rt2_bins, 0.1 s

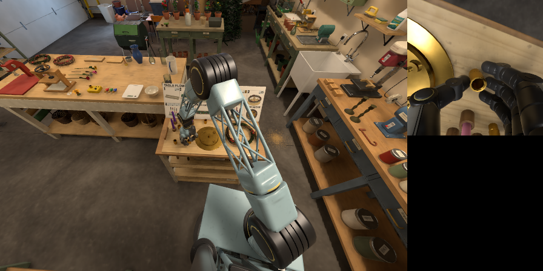R 546 466 50, 0 0 -100, -45 89 0, 22, tips 0 -20 174, 30 19 176, 0 26 178, -30 19 176. Camera 10 221 965, 55 13 -83, 23 -97 0

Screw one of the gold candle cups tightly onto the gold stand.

0 128 128 131 128 128 138 243 128 128 128 128 127 128 128 126 128 128 127 128
